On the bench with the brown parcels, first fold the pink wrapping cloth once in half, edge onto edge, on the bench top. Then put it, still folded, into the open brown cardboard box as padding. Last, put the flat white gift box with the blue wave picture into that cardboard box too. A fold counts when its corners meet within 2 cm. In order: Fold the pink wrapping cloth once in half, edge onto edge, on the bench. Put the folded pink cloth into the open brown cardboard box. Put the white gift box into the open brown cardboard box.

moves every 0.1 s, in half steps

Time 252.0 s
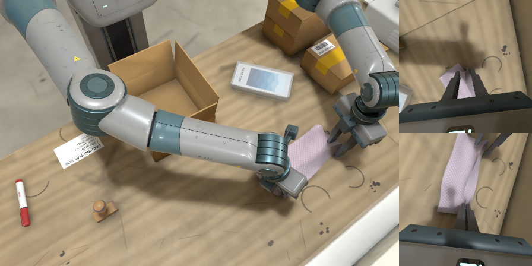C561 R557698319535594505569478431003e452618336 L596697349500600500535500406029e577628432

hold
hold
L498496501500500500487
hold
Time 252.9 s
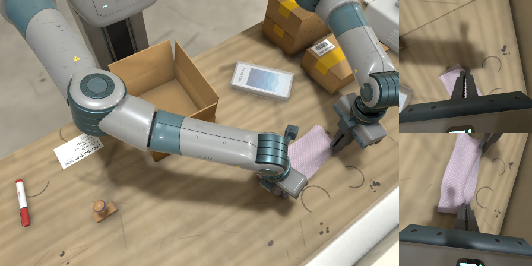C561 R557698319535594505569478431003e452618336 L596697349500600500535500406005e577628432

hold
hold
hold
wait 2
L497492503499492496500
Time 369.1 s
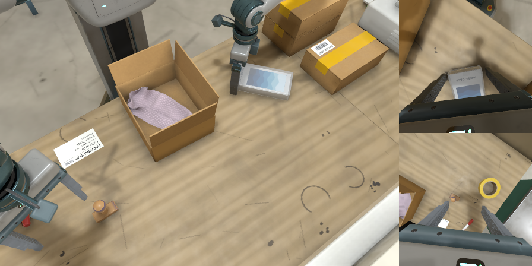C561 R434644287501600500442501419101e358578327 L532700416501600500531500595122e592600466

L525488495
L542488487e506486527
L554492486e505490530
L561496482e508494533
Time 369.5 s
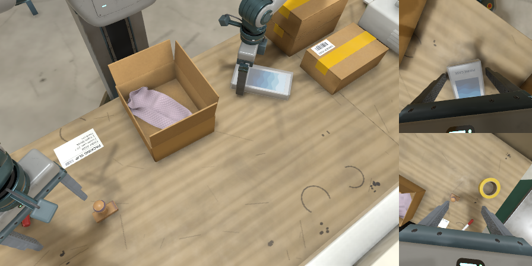C561 R434644287501600500442501419101e358578327 L538698414501600500531500595122e593598470

L563498481e507498529
L558498483e505498524
L547498488e503498516
L527498494
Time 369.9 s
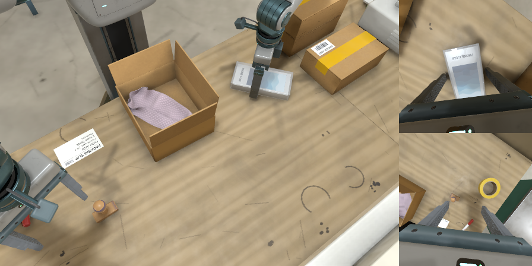C561 R434644287501600500442501419101e358578327 L548698411500600500531500595122e594597475

hold
hold
hold
L501506504498496501491
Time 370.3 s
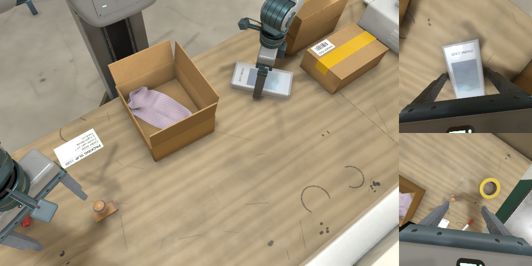C561 R434644287501600500442501419101e358578327 L550698410501600500531500595122e594597475

L502510508499492502500
L500510508499492502491
hold
L499500502500498500493
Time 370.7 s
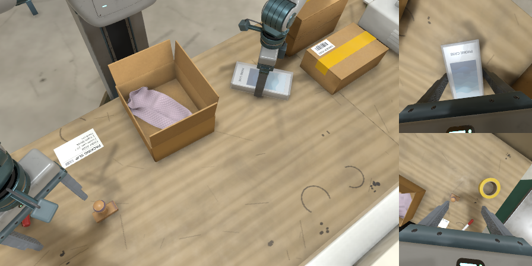C561 R434644287501600500442501419101e358578327 L550700411500600500527501596104e594599477

hold
hold
hold
L501498502500500500491
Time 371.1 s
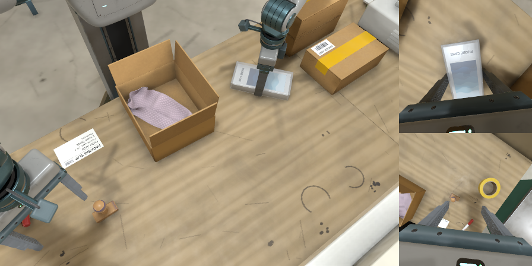C561 R434644287501600500442501419101e358578327 L550700411500600500527500596097e594599476

hold
L501498502500500500491
hold
hold
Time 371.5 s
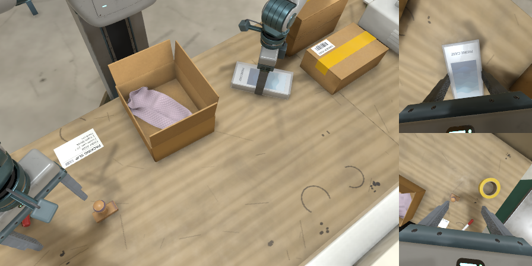C561 R434644287501600500442501419101e358578327 L550700411500600500527500596087e594599476

hold
L498488501
L498470501
L499446502
L499424502
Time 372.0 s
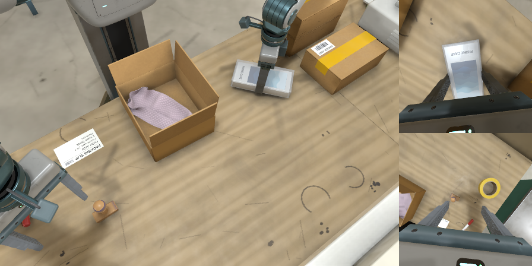C561 R434644287501600500442501419101e358578327 L550696411500600500527500596087e594597477

L499406502e496450522
L499392502e491442519
L499396502e491446519
L499414502e492458515
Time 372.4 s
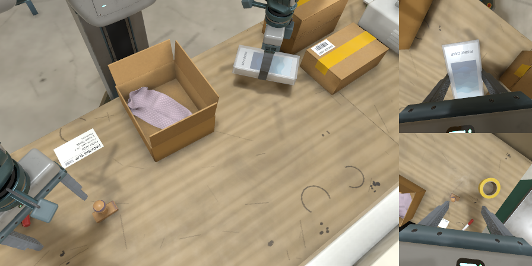C561 R434644287501600500442501419101e358578327 L550679411500600499527501596087e593588482

L499442502
hold
hold
hold
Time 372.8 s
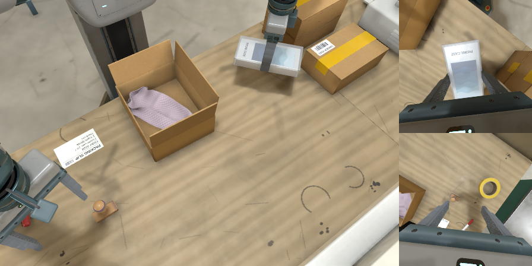C561 R434644287501600500442501419101e358578327 L550672411500600500527500596087e592584483

L499498502
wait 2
L501474502
L501446502
L498410501
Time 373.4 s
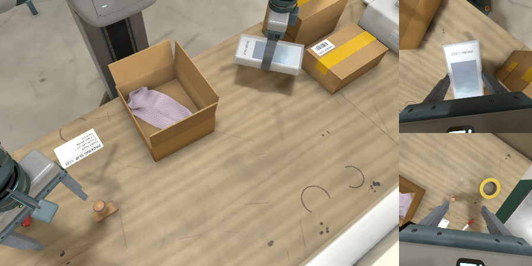C561 R434644287501600500442501419101e358578327 L550668411500600500527500596087e592583484

L494388500499502498500e484446509
L475382493499508498500e479438494
L451394483499514498500e474434468
L418430468500524500500e471444431
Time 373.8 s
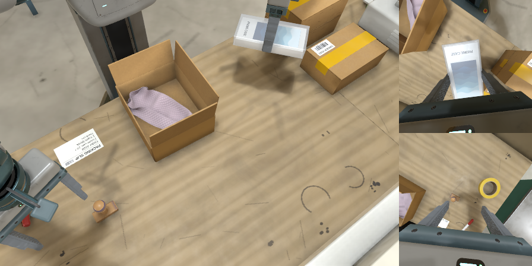C561 R434644288501600500442501419101e358578327 L547649410501600499530501595087e588573484

L395464456500532500500e467454401
L379490450501536502500e461462382
L374498450501536502500e453466376
L373498450501536502500e446470376
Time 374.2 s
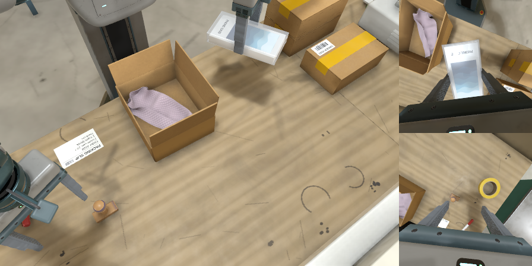C561 R434644287501600500442501419101e358578327 L528645402501600500548500588087e582565466

L373498450498536501500e440476376
L373498450498536501500e434482378
L374500448498538501500e429486379
L374500450501538502500e423490383
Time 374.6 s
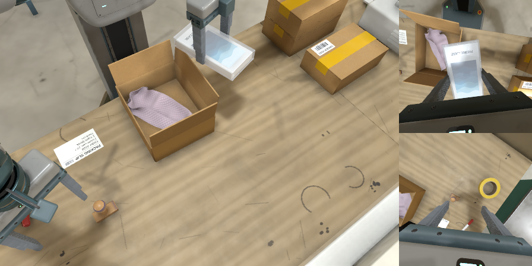C561 R434644287501600500442501419101e358578327 L506645393501600500566499575087e570560445

L374500450499536502500e419494390
L374500450499536502500e414500394
L379506452498536501500e413508398
L398532459498530501500e425522410
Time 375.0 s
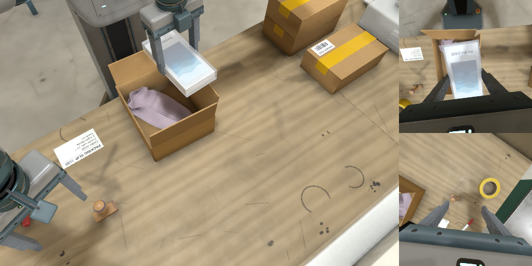C561 R434644287501600500442501419101e358578327 L484645383501600500581499558087e555559426

L424560470498522501500e444538423
L459588483e470552442
L486602494e491562455
L500608500e499564463
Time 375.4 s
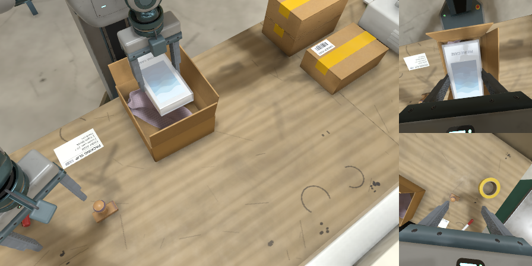C561 R434644287501600500442501419101e358578327 L474659379501600500586499550087e547566414

L504606501e500568465
L505600496500500500500e499562469
L507592494e500562473
L507584494e501558477
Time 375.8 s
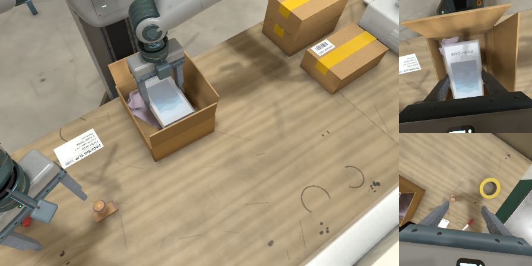C561 R434644287501600500442501419101e358578327 L475677378501600500586500550087e547577408

L507576496e503554480
L506560498e502544485
L504544501e501532489
L503530503e500520494
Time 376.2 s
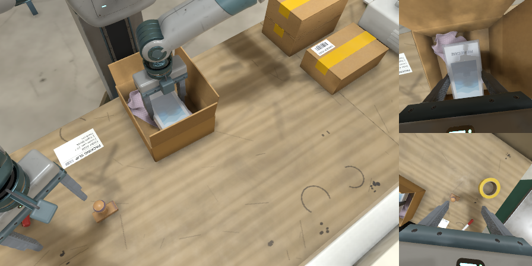C561 R434644287501600500442501419101e358578327 L476688377500600500586500550087e547585405

L502526506
L502526506
L500526508
L502526508
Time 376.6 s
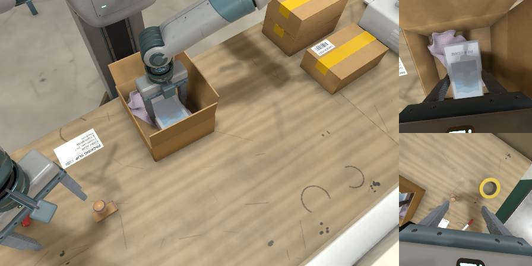C561 R434644287501600500442501419101e358578327 L476693377501600500586500550087e547588404

L502524508
L502516506
hold
hold
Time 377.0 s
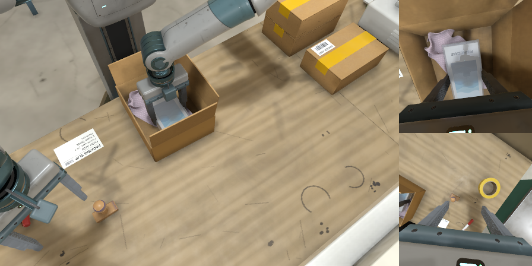C561 R434644287501600500442501419101e358578327 L476697378501600500586500550087e547590404

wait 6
L499498504
L495498506
L494498508
L492498509
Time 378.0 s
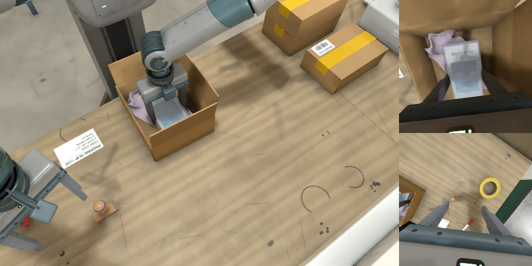C561 R434644287501600500442501419101e358578327 L476697378501600500586500550087e547590404

hold
hold
hold
L501498502500500500510
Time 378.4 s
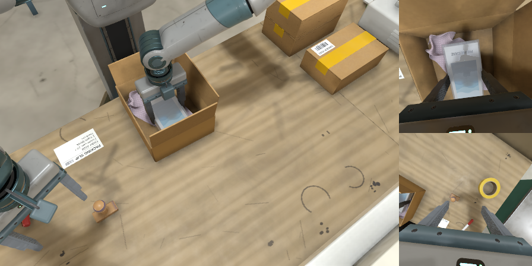C561 R434644287501600500442501419101e358578327 L475697379501600500586500550087e546590403

L501498502500500500507
L501498502500500500511
hold
hold
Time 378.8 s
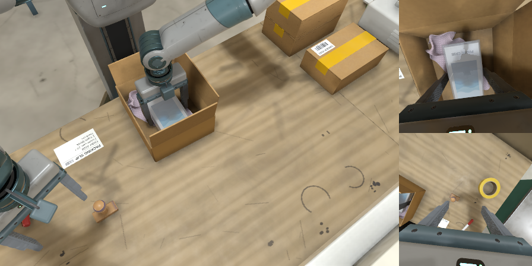C561 R434644287501600500442501419101e358578327 L475697379501600500586500550108e546590403

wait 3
L499496502
L499482502
L499466502
L499452502
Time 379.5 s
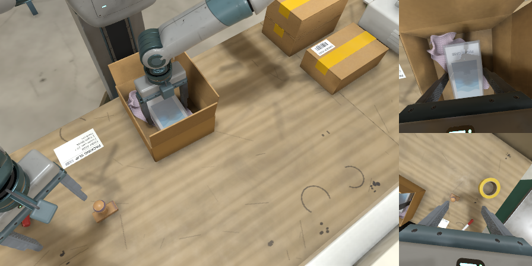C561 R434644287501600500442501419101e358578327 L475695379501600500586499550108e546589404

L497446503
L490440501
L482436497e489458505
L473432493e480456502
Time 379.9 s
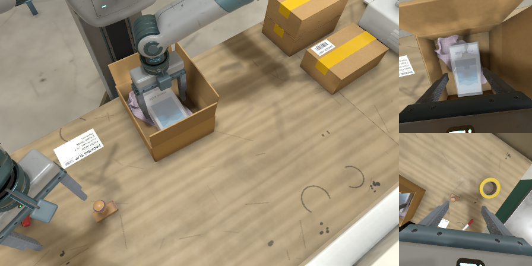C561 R434644287501600500442501419101e358578327 L474685379501600500586500550108e546582405

L466432491e475458499
L467440493
L473452493
L485470498
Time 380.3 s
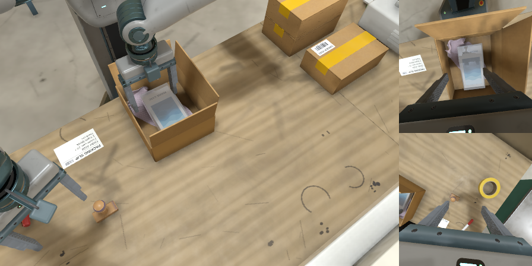C561 R434644287501600500442501419101e358578327 L468674377501600500586499550108e541575405

L494486500
hold
hold
hold
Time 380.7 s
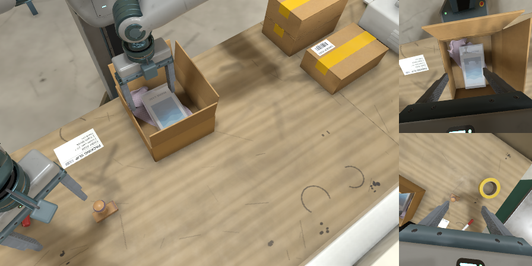C561 R434644287501600500442501419101e358578327 L467673376501600500586499550108e541575405

L491504505500500508491
L481510508500500515500
L468520512501500525491
L458526513501500533500
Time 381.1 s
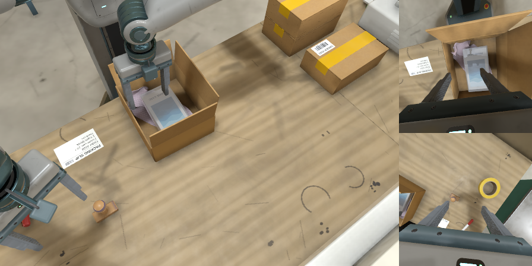C561 R434644287501600500442501419101e358578327 L464675377491600500586507550090e544578405

L454530514501500537491
L454530514501500537500
L460532512501500531491
L465534510502500527500
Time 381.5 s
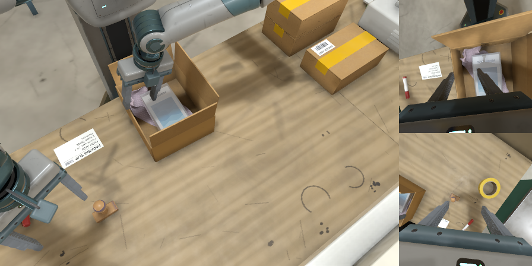C561 R434644287501600500442501419101e358578327 L456681379471596501583524550072e551591407

L475540505502500520491e517560501
L479550506503502518500
L481564512506502513491
L484576517509502508500
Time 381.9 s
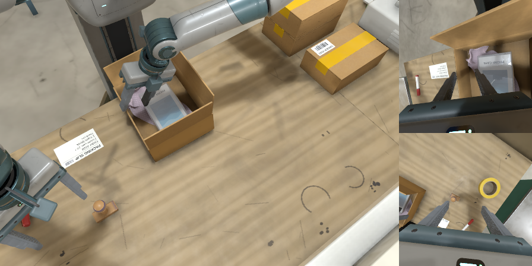C561 R434644288501600500442501419101e358578327 L453685379459591500579536550054e556599409

L490586524512502498491
L490540509
L493526512503502497491
L494518516
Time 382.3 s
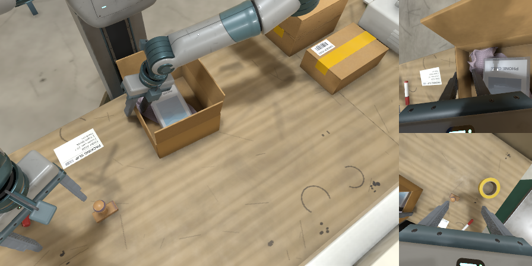C561 R434644287501600500442501419101e358578327 L450694380458591503579535550039e555608407

L494512516500500500491
L494506516
L492504517500498500491
L491502519
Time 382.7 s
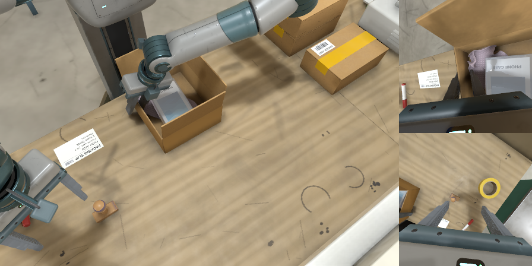C561 R434644287501600500442501419101e358578327 L449695383460592504580532551026e553608406

L489502518499500502491
L489502518
hold
L492502509
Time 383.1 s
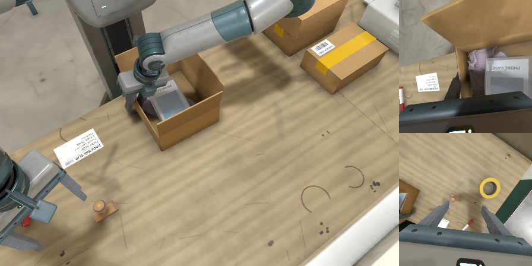C561 R434644287501600500442501419101e358578327 L448695385463593506581530550024e551607404

L495502504495498510491
L495502504
hold
L494502502493496512497
L496504501496498507500
L499504502501498502500
